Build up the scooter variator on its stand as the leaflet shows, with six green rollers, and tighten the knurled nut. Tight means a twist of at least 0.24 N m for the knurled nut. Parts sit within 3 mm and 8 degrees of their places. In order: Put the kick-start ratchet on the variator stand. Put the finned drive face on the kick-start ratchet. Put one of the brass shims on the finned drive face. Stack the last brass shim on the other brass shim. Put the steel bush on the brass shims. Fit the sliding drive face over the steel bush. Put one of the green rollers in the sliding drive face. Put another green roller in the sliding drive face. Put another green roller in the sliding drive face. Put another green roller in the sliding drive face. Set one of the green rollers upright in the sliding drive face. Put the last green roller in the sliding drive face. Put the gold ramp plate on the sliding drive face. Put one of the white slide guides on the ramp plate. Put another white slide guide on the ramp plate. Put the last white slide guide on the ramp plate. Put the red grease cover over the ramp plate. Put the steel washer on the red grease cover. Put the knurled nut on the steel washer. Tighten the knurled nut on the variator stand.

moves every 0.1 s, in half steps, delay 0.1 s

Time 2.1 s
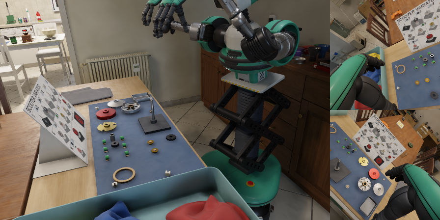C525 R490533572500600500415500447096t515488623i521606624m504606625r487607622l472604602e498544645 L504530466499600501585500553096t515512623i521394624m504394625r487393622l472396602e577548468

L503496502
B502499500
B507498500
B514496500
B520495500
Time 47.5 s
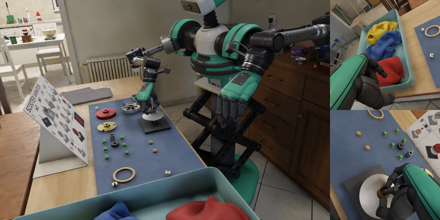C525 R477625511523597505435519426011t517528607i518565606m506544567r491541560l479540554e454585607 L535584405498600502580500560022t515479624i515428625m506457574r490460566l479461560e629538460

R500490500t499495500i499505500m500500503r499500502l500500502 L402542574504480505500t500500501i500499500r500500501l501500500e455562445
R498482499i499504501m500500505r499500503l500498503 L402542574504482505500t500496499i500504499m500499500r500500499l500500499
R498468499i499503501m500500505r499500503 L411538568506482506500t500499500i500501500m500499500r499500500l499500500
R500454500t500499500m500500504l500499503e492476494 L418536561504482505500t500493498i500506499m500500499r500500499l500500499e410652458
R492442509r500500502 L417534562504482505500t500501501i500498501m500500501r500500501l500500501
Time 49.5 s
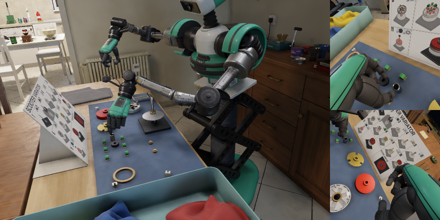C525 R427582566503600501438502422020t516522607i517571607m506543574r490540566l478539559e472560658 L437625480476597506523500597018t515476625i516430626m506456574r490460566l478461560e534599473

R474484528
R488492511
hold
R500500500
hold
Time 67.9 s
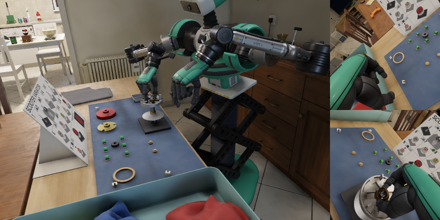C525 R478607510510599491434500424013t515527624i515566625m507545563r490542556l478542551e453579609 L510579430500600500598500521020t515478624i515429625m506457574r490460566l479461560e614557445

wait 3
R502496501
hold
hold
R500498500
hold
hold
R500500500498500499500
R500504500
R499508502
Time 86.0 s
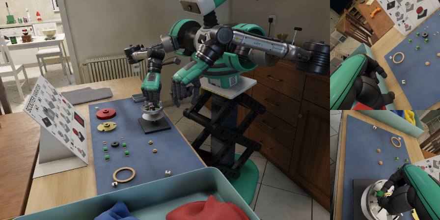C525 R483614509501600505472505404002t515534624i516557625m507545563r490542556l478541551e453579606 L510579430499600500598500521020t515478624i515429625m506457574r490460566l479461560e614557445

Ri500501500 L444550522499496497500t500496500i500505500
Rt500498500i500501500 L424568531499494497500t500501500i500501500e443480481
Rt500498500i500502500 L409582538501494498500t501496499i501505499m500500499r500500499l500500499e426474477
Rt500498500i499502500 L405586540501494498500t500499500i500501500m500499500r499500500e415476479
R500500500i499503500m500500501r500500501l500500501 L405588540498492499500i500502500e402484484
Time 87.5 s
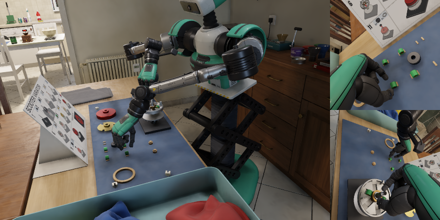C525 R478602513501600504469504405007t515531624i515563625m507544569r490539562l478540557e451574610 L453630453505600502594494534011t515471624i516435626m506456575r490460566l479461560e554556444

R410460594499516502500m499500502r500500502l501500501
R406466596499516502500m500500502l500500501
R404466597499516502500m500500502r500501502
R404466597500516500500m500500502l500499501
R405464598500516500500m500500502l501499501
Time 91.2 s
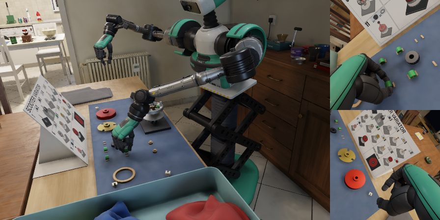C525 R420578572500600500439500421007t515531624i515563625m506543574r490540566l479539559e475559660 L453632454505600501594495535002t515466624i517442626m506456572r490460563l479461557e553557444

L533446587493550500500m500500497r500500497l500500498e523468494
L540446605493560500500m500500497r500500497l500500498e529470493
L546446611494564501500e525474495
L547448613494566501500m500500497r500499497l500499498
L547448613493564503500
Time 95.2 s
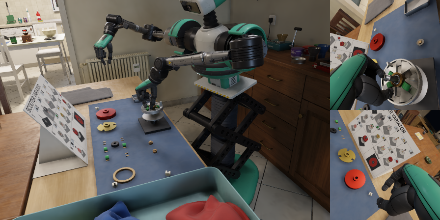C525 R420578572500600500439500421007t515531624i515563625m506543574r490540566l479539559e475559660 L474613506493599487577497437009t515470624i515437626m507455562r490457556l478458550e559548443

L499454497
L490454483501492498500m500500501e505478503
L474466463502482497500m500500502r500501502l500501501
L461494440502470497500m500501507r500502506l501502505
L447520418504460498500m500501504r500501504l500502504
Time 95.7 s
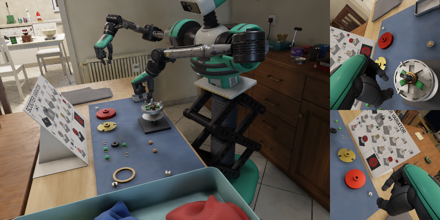C525 R421578573500600500439500421007t515531624i515563625m506543574r490540566l479539559e475560660 L470604501495599488583497444009t515470625i515437626m507455564r490458557l478459551e560544444

L438540405505454496500m500501507r500503504l501501506e481514504
L436546401505450496500m500500505r500502504e477512506
L436548401504450498500m500500505l501500504e470516509
L436548401504450498500l500500502e463520511
L437548400506450499500r500499502e459524514
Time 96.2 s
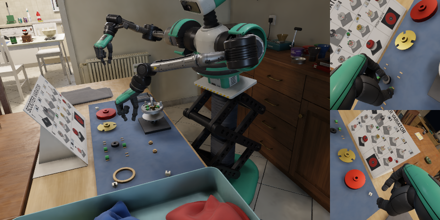C525 R420578572500600500439500421007t515531624i515563625m506543574r490540566l479539559e475559660 L454615476503600493599495483008t515470625i515437626m507456573r490461564l479461559e555548445

L437546400504450501500m499500501e454528517
L438544403503452502500e451528522
L442544410503454502500m500500501
L455538427502464501500
L470528451502476501500
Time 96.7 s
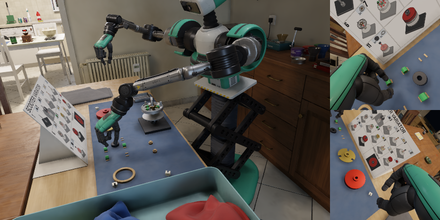C525 R420578572500600500439500421007t515531624i515563625m506543574r490540566l479539559e475560660 L439626451506600501596494526008t515470625i515437626m506456574r490460566l479461559e543555450

L484516474501486503500
L494508491
hold
hold
L500498500
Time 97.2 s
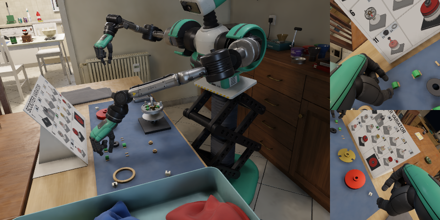C525 R420578572500600500439500421007t515531624i515563625m506543574r490540566l479539559e475560660 L436630447505600502594495534008t515470625i515437626m506456574r490460566l479461559e539559453

hold
hold
L500498500
hold
L500498500
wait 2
L499506502t500502500i500498500
L501516503
L499524504
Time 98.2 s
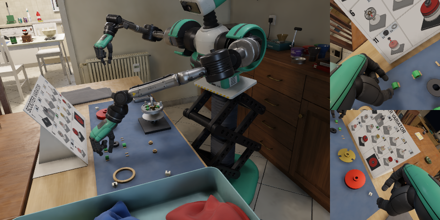C525 R420578572500600500439500421007t515531624i515563625m506543574r490540566l479539559e475560660 L435630447505600502594495534010t515471625i515436626m506456575r490460566l479461559e538559453

L501526503
L501522503
L500514500
hold
hold
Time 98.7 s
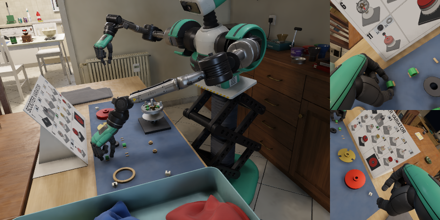C525 R420578572500600500439500421007t515531624i515563625m506543574r490540566l479539559e475560660 L435636447505600502594495534011t515472625i515435626m506456575r490460566l479461559e538562453

hold
L501500503t500494500i501507500
hold
Lt500494500i501507500
L500498500t500495500
L500496500t500497499i500505498m500500499
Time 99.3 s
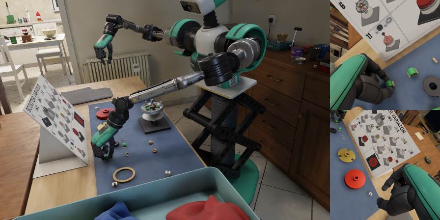C525 R420578572500600500439500421007t515531624i515563625m506543574r490540566l479539559e475560660 L435636447505600502594495534003t515467625i516441626m506456575r490460566l479461559e537562454

L502496501t500493497i501510496m500500497r500500498l500500498
L502490501t501491497i502512496r500500497l501500497
L502482501t501489497i502510497m500500497r500500497e501484498
L508468513498504499500t501489497m500500497r500500497l501499498
L520454528498512499500m500500497r500500497l501500498
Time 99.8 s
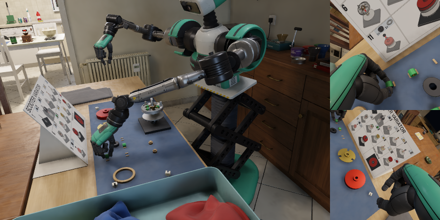C525 R420578572500600500439500421007t515531624i515563625m506543574r490540566l479539559e475560660 L435634447505600502594495534002t515466624i516443626m507456572r490460563l479461557e538561453

L536446553500524500500m500500497r500500497l500500498
L552444576503534499500
L564442591503540499500m500500497r500499497l500500498e555466472
L567442598501542498500e551464479
L567444601501544498500m500500497l500499498e544470484
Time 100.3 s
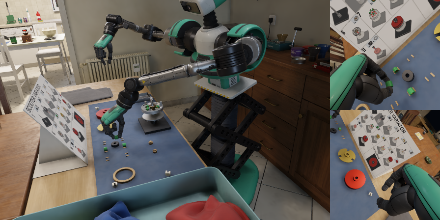C525 R420578572500600500439500421007t515531624i515563625m506543574r490540566l479539559e475560660 L446621463505600500599495511002t515466624i517443626m507456567r490460559l479460554e549552447

L567446601501544498500m500500497r499499498e541478486
L567442601501544498500e536478490
L569444602502544497500e529482493
L567442601504546498500t502490497m500499499r500498499l500499499e521480497
L567448601504546498500
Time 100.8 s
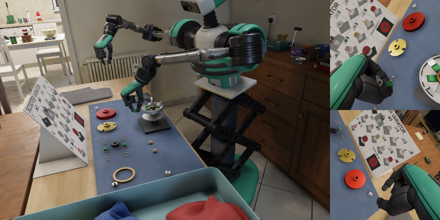C525 R420578572500600500439500421007t515531624i515563625m506543574r490540566l479539559e475559660 L464606489504600497596495472002t515466624i517443626m507456563r490458556l478459552e559545444

L565462597501542498500
L562482590501538498500
L548514568501530498500
L530538545501520498500e490508500
L514542522501510498500
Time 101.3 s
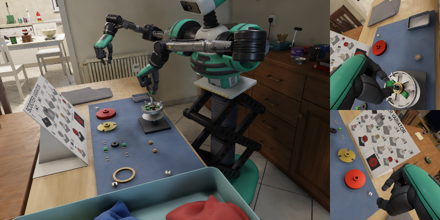C525 R420578573500600500439500421007t515531624i515563625m506543574r490540566l479539559e475559660 L480599512504600496580494441002t516466624i517443626m507455563r490457556l478458551e560544444

L506530506
L502516501
hold
L500500500
hold
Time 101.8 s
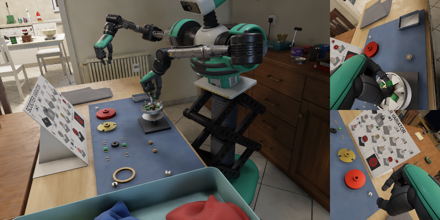C525 R420578572500600500439500421007t515531624i515563625m506543574r490540566l479539559e475559660 L482606515504600496578494437002t516466624i517443626m507455563r490457556l478458551e559545444

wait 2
L500508500
L500518500502498501500
L500526500502496501500
L501528498500496500500
L501522498
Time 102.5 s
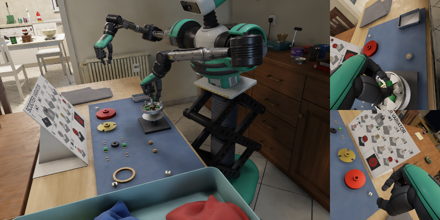C525 R420578572500600500439500421007t515531624i515563625m506543574r490540566l479539559e475559660 L481610515504600497578495438002t516466624i517443626m507455563r490457556l478458551e559547443

L502514501
hold
hold
L500500500
hold
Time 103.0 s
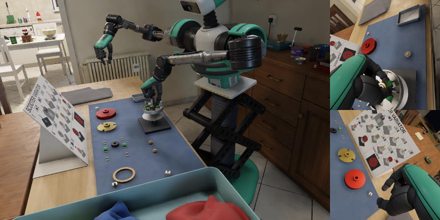C525 R420578572500600500439500421007t515531624i515563625m506543574r490540566l479539559e475559660 L481613515505600497579494439002t515466624i517443626m507455563r490457556l478458551e558548443

hold
hold
Lt501495498i501505498
Lt500499500i500501500
Lt500501500i500499500
Lt500502500i500499500
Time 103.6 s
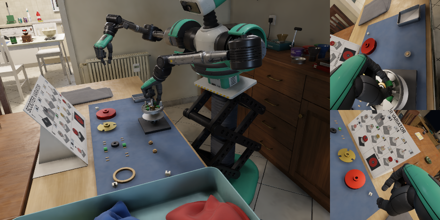C525 R420578572500600500439500421007t515531624i515563625m506543574r490540566l479539559e475559660 L481613515504600497579494439003t515466624i517442626m507455563r490457556l478458551e558548443

Lt500502500i500498500
Lt500503500i499497500
Lt500504500
hold
Lt501503500
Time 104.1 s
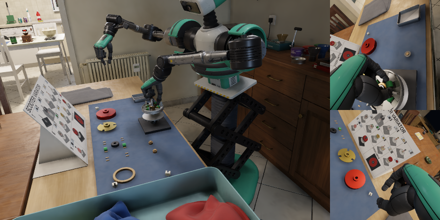C525 R420578572500600500439500421007t515531624i515563625m506543574r490540566l479539559e475559660 L481613515504600497579494439008t515469624i516438626m507455563r490457556l478458551e558548443

Lt501503500
hold
hold
L502494501t502502501
L502484501
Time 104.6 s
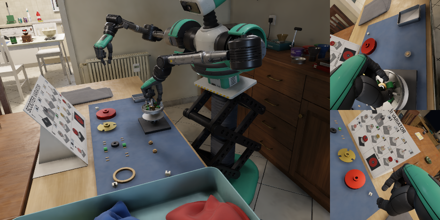C525 R420578572500600500439500421007t515531624i515563625m506543574r490540566l479539559e475559660 L481613515504600497579494439010t515471624i516438626m507455563r490457556l478458551e558548443

L496470495500496500500t502502501
L487454484500492500500e509476501
L467454466500482500500t500499500i500499499m500500502r500501502l500501501
L444472443500470500500t499497500m500503504r500503503l501503503
L428504425500458500500m500500505r500501505l501502505
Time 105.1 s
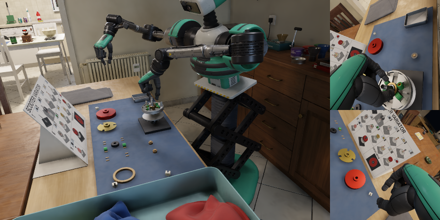C525 R421578573500600500439500421007t515531624i515563625m506543574r490540566l479539559e475560660 L478605511505600497583495444011t516473625i516438626m507455563r490457556l478459551e559545444

L417534412500452500500m500502505r500501503l500501503e476506508
L411552406497450501500m499500507r500499504l500500502e463514511
L410558405497450501500r500500504l500500502e456518516
L411560406499448502500e451522520
L412556405498448503500m500499502l501500502e444524525
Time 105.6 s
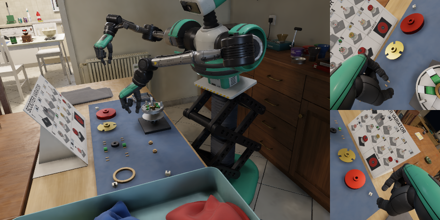C525 R420578572500600500439500421007t515531624i515563625m506543574r490540566l479539559e475559660 L456613489506600500598494483008t516470625i516437625m506457572r490459563l478461556e551547446

L416558407497450501500r500500502l501500502e441532530
L415554411497452501500r500501501e435536538
L429546426496458502500r500501501l500500502e443534539
L451532448498470503500l500500501e461528529
L472518469498484503500e475516519
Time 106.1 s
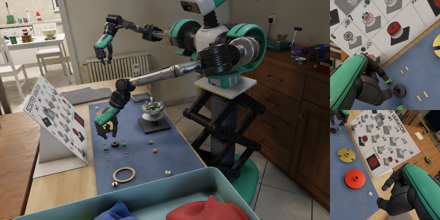C525 R420578572500600500439500421007t515531624i515563625m506543574r490540566l479539559e475560660 L434627466506600502596493527009t516470625i516437625m506456574r490460566l479461559e536555455

L489508488
hold
L500500500
hold
L500504500t499502500i499498500
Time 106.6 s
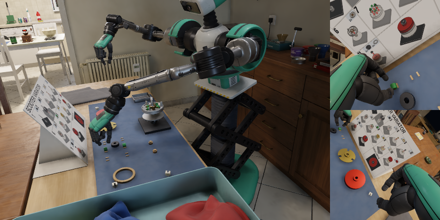C525 R420578572500600500439500421007t515531624i515563625m506543574r490540566l479539559e475559660 L431629462505600502594495533009t516470625i516437625m506456574r490460566l479461560e533558457

L501512503
L501520503
L499526502
L499526502
L500518500
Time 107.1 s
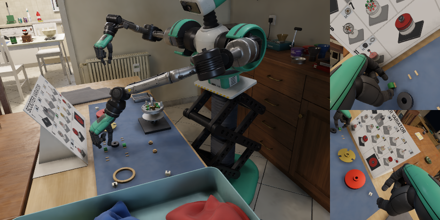C525 R420578572500600500439500421007t515531624i515563625m506543574r490540566l479539559e475559660 L430633462505600502594495533011t515472625i515435625m506456574r490460566l479461560e532560458

L502508501
L500502500
L500500500
hold
hold
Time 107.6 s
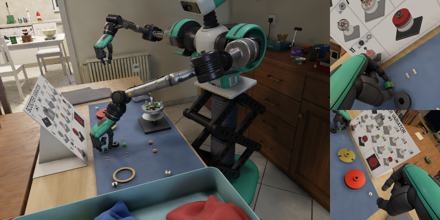C525 R420578572500600500439500421007t515531624i515563625m506543574r490540566l479539559e475559660 L430636462505600502594495533011t515472625i515435625m506456574r490460566l479461560e532561458

L502498501t500493499i500504500
L502496501
Lt500494500i500504500
Lt500496500i500505500
L500498500t500497500
L500496500t500498499i500502499
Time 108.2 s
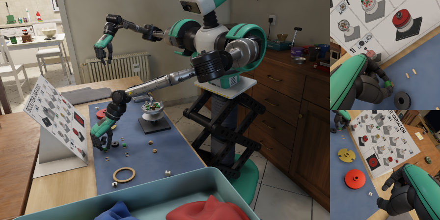C525 R420578572500600500439500421007t515531624i515563625m506543574r490540566l479539559e475559660 L431636463505600502594495533003t515465625i515439626m506456574r490460566l479461560e532561458

L500490500t501494498i501505498m500500498r500500499l500500499
L503482502t501490497i501509497m500500497r500500497l501500497
L515466513m500500497
L531452526498498499500i501509497m500500497r500500497l501499497e521458483
L554444549496498499500t501491497m500500497r500500497l501500497e535442477
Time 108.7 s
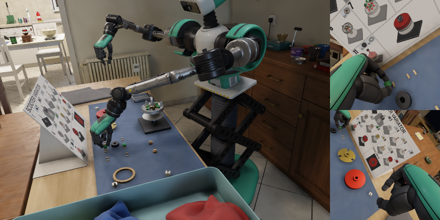C525 R420578572500600500439500421007t515531624i515563625m506543574r490540566l479539559e475560660 L432632464505600502594495533001t515464624i516440625m506456572r490460563l479461557e534559457

L577442569494500498500m500500497l500500498e544442474
L591442580492500497500m500500497r500500497l500500498e546442478
L596444584492498497500e539450485
L597444585493498496500m500500497r500499497l500499498e533448494
L596444587493498496500
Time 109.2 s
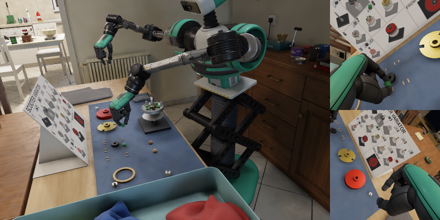C525 R420578572500600500439500421007t515531624i515563625m506543574r490540566l479539559e475560660 L451617481504600495594497535001t515464624i516441625m506455568r490460559l479460554e544544451

L594442585493500496500m500500497l500499498
L592448581493500496500m500500497r499499499e511458512
L577468569493498496500e503462514
L557492551
L531510528498500496500r500499499l500499499
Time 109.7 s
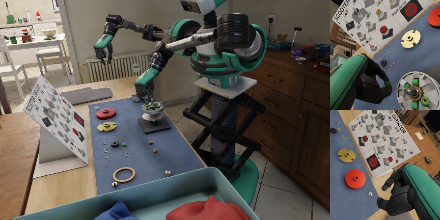C525 R421578573500600500439500421007t515531624i515563625m506543574r490540566l479539559e475559660 L475604501506599489593499536001t515464624i516441625m506455563r490458557l478459551e549532452

L513516513
L505514503
hold
hold
hold
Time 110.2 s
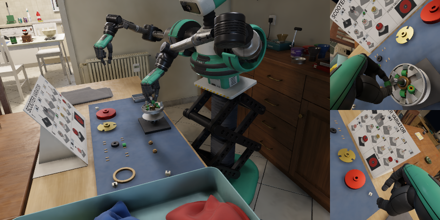C525 R420578572500600500439500421007t515531624i515563625m506543574r490540566l479539559e475560660 L479606505507599488593498536001t515464624i516441625m506455563r490458556l478458551e548533453

L502508501500506500500
L502520501500510500500
L503528499500512500500
L502530501500512500500
L502522501
